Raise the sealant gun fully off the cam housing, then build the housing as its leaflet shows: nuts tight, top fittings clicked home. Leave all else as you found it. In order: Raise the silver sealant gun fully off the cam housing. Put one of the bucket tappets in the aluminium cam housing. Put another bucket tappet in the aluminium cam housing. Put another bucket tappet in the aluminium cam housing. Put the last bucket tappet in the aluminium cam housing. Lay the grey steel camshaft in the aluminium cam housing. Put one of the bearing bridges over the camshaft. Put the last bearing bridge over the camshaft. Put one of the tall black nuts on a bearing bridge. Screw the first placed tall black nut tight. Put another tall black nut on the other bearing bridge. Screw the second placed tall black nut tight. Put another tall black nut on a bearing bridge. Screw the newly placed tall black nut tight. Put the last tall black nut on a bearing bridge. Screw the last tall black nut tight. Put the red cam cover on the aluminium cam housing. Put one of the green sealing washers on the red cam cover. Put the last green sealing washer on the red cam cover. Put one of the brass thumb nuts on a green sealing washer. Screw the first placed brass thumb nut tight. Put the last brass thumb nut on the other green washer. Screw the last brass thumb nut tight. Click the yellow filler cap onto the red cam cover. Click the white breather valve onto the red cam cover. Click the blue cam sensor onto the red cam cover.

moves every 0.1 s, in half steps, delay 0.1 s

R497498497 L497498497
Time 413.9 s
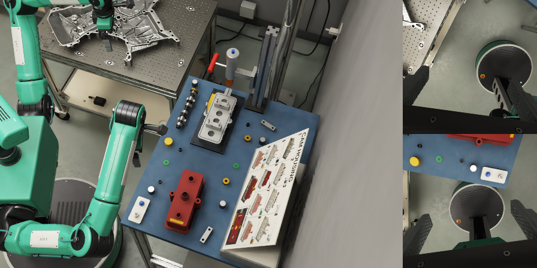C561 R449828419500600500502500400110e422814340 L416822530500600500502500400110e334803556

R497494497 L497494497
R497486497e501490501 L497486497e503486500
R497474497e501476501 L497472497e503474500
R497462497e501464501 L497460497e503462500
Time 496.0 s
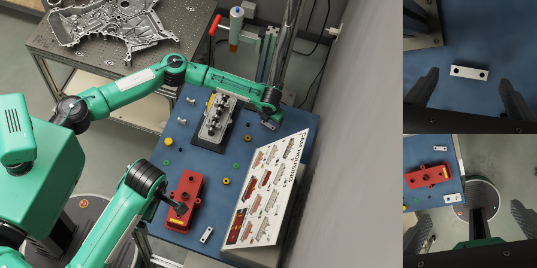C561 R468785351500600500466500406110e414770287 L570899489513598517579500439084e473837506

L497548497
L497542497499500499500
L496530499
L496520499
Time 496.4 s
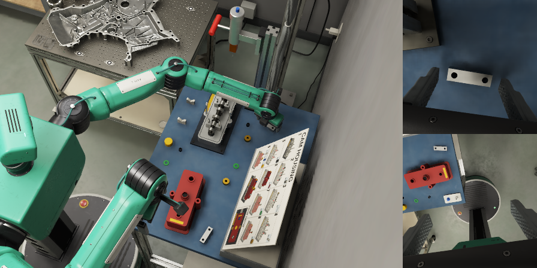C561 R468785351500600500466500406110e414770287 L570908489513598517579500439084e473841505

L496508499
hold
hold
L496496499500500500460
L496496499500500500460
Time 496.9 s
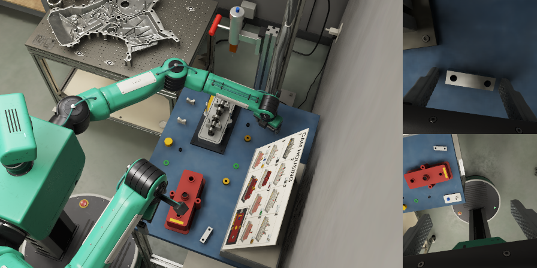C561 R468785351500600500466500406110e414770287 L569911489513598516579499439084e473843505

L497496500500500500460
L499496499500500500460
L499496499500500500490
L497498497500500500490
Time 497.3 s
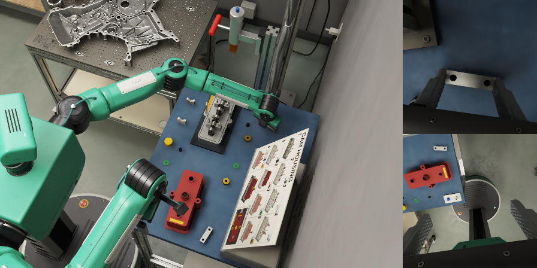C561 R468785351500600500466500406110e414770287 L569911489513598516579500439063e473843505

L496498499500500500490
hold
hold
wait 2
L490468501500498500500
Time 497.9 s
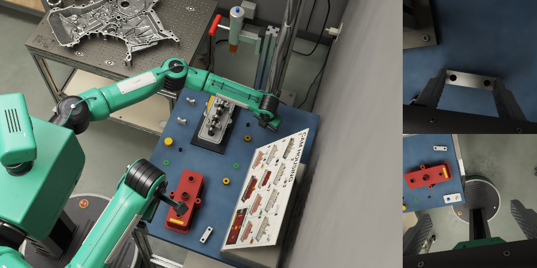C561 R468785351500600500466500406110e414770287 L569911489513598516579499439063e473843505

L479440504500496500500
L455420514500492500500e472462545
L429420523500488500500
L410424532500484500500
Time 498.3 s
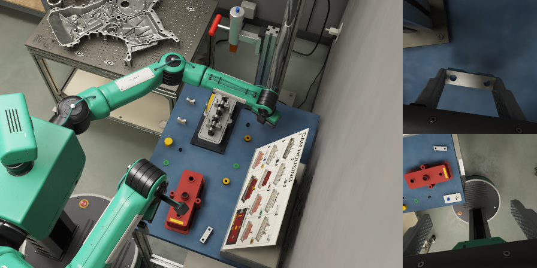C561 R468785351500600500466500406110e414770287 L565902490513598517581499441063e469838511

L403432533501482501500
L401438534501482501500
L407444529500484503500
L412450526499484501500
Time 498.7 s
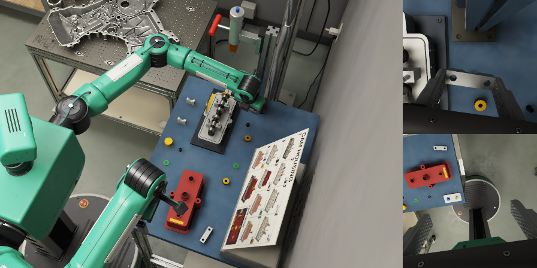C561 R468785351500600500466500406110e414770287 L546888497511598519587499451063e455833526

L422456524499486501500
L428466524500486503500
L435478520501488501500
L446494514500490500500
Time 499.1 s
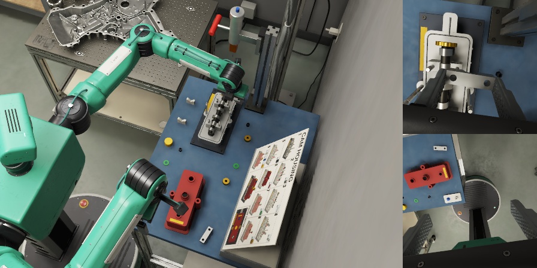C561 R468785351500600500466500406110e414770287 L530879503509598519592500461063e443830536

L459508510500492500500
L476518504
L490520501
L496514499
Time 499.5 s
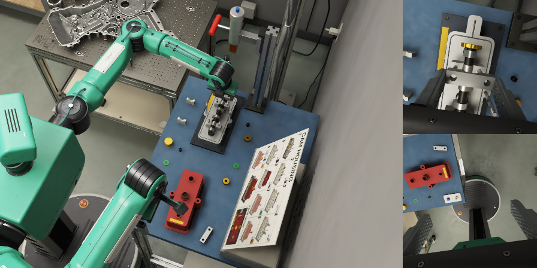C561 R468785351500600500466500406110e414770287 L521880505508598520594500466063e436830540

L497504500
hold
L497498500
hold
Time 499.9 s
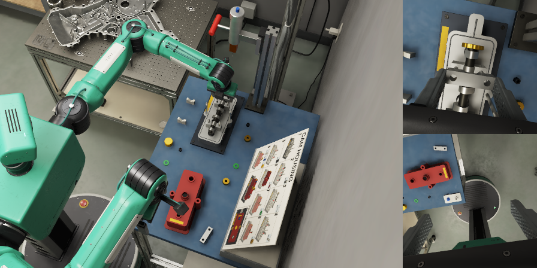C561 R468785351500600500466500406110e414770287 L521883505507598520594500466063e436830540

hold
hold
L497498497499500501500
L496502499
L497506500
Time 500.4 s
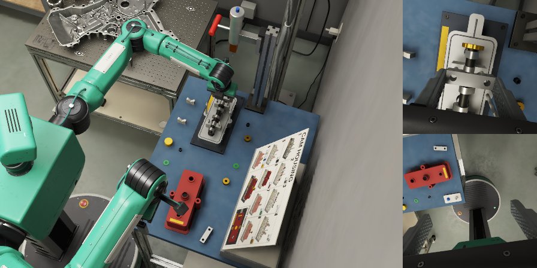C561 R468785351500600500466500406110e414770287 L521883505507598520594500466063e436830540

L499508499
L497508497
L497508497
L496508499
